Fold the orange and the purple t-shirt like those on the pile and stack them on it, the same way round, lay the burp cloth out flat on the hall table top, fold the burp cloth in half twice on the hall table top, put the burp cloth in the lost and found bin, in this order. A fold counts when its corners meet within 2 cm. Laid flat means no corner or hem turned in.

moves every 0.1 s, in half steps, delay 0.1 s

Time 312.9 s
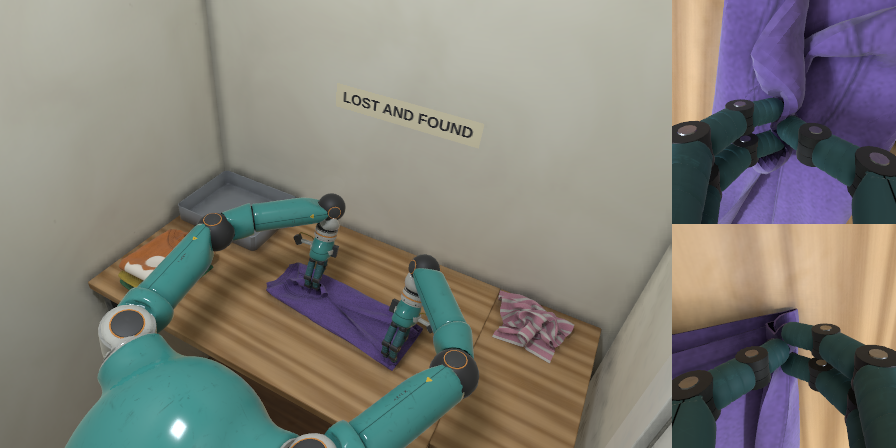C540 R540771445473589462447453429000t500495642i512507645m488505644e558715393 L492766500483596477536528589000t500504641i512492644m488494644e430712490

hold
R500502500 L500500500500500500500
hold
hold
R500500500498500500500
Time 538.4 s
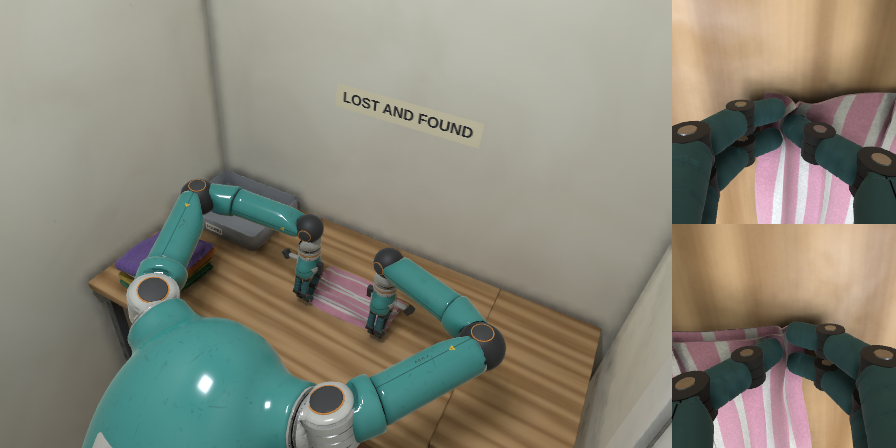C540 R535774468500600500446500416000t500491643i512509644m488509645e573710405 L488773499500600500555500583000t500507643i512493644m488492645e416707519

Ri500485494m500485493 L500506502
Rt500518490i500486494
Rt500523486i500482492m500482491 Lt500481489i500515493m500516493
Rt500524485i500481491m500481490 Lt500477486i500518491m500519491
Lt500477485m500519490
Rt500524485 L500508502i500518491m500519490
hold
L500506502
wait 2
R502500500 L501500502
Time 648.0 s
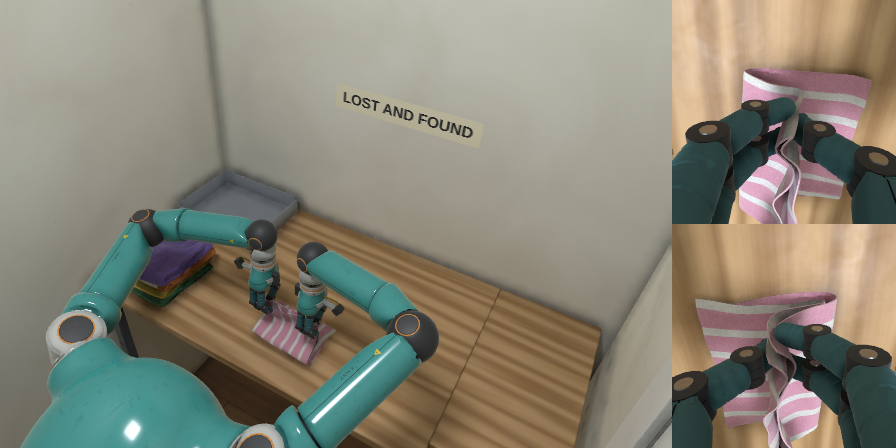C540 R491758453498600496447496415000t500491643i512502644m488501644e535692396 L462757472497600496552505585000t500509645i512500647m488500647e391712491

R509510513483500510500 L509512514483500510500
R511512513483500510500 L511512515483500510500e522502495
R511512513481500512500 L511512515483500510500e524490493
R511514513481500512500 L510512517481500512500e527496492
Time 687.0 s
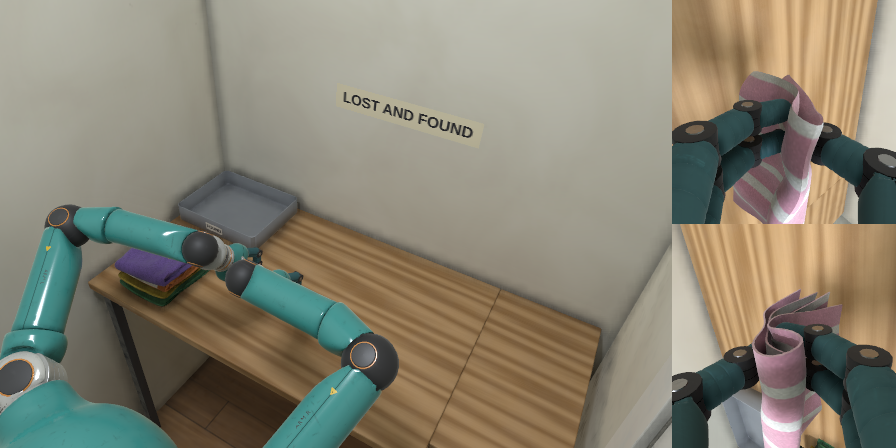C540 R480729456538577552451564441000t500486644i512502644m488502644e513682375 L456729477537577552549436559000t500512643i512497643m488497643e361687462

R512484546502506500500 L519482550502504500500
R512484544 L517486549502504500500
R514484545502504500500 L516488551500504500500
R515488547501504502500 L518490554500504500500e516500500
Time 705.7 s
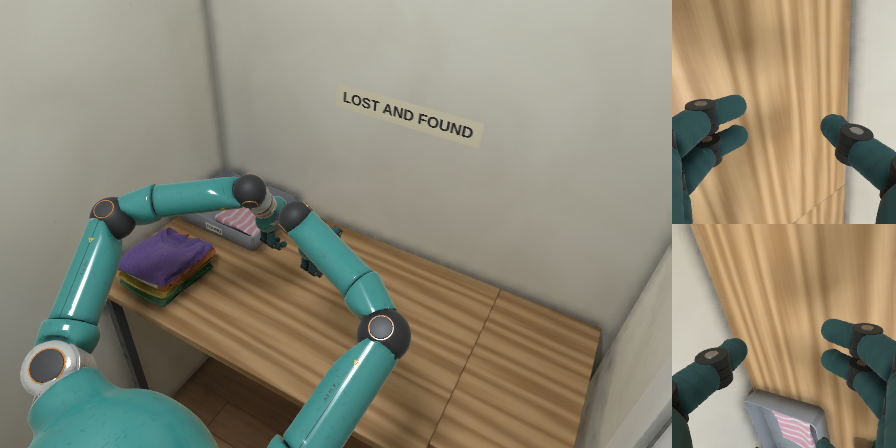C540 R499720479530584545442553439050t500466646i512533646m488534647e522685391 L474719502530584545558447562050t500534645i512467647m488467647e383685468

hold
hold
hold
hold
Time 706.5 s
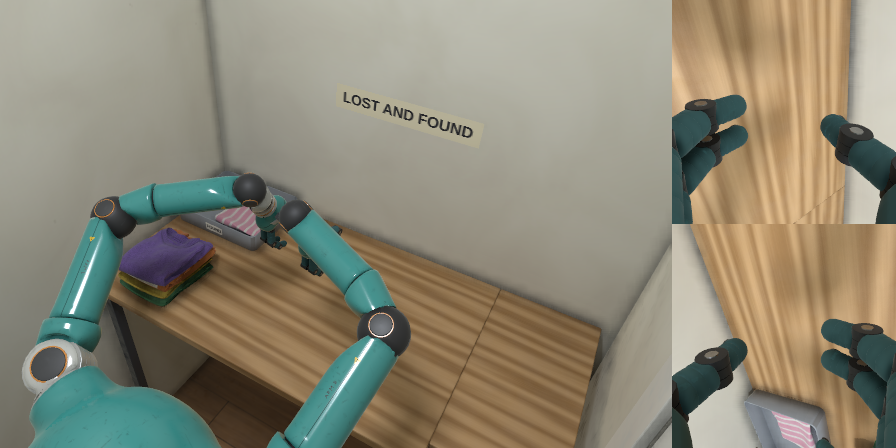C540 R499720479530584545442553439050t500466646i512533646m488534647e522685392 L474719502530584545558447562050t500534645i512467647m488467647e383685468

hold
hold
hold
hold
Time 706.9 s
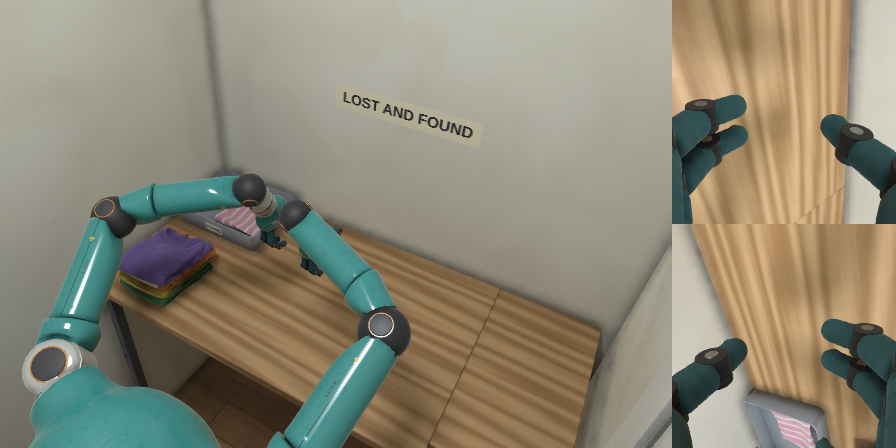C540 R499720479530584545442553439050t500466646i512533646m488534647e522685392 L474719502530584545558447562050t500534645i512467647m488467647e383685468

done
